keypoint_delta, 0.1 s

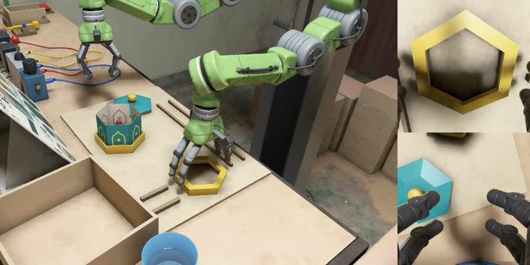R -263 490 965, 6 99 -16, -95 1 -32, 48, tips 18 -32 147, 18 32 147, -18 32 147, -18 -32 146. L 44 580 671, 0 100 0, -79 0 -62, 126, tips 18 74 146, 18 -74 146, -18 -74 146, -18 74 146. Base. Camera 634, 4 58 81, 100 -7 0

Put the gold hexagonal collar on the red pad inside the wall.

R500500500496500498504500501t500500500i500500500m500500500r500500500 L499516500498499502500499500t500500500i500500500m500500500r500500500 B500500500
